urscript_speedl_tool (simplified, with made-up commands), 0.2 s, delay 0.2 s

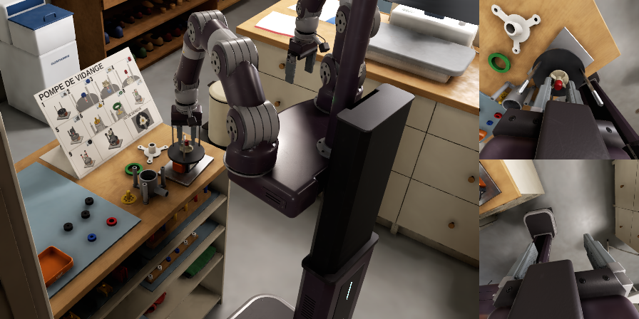R 247 850 1540, 0 100 0, 67 0 74, 94. L -110 1044 1409, 0 100 0, 100 0 8, 32. Base. Camera 1159, 4 62 78, 100 -6 0

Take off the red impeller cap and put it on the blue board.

right: speedl(in_tool([0.000, 0.000, 0.000, 0.00, 0.00, 0.00]), a=5)
right: rq_move(0)
left: speedl(in_tool([0.000, 0.000, 0.000, 0.00, 0.00, 0.00]), a=5)
left: rq_move(255)
set_base([0.000, 0.000, 0.00])
